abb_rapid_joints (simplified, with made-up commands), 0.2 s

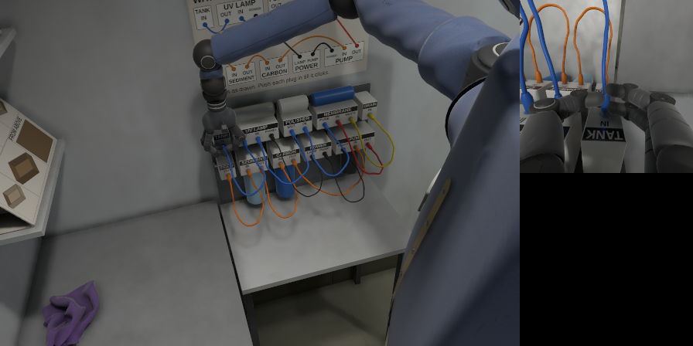R joints 97 53 -116 81 -69 5 80, 833 -546 1061, 3 -2 -100, 79 62 0, 2, tips 0 -15 158, 15 7 161, -15 12 159. Torso joints 932. Base. Camera 152 473 1883, 38 -70 -61, -91 -41 -9
MoveAbsJ [96.6,52.9,-116.0,80.5,-69.5,5.0,80.0], v10, fine, tool0;
g_MoveTo 2.0;
Set_thumb [0.0,-14.9,157.8];
Set_index [15.2,6.9,161.3];
Set_middle [-15.2,12.5,159.1];
Set_torso [931.6];
Set_base [0.0,0.0,0.0];

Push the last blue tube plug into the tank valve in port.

MoveAbsJ [96.5,52.7,-116.0,79.5,-69.5,5.4,79.3], v30, fine, tool0;
g_MoveTo 0.0;
Set_thumb [0.0,-1.5,149.5];
Set_index [15.2,-7.3,152.4];
Set_middle [-15.2,1.8,153.5];
